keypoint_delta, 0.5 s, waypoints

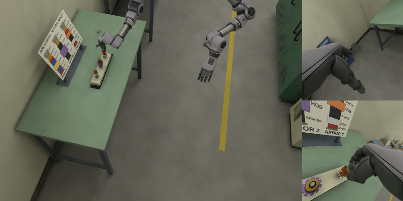R -317 1517 1324, 0 100 0, -48 0 88, 31, tips 13 24 124, 22 69 125, 5 70 125, -12 41 57, -28 39 52. L 390 1372 1001, 0 100 0, 48 0 88, 96, tips 15 12 123, 26 -105 124, 5 -106 125, -16 -106 122, -40 -102 103. Base. Camera 1677, 3 87 50, 100 -3 0

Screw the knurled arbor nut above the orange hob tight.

R500500500529500525473500474t503500500i500502500m500499500r500498508l500498506 L500500500
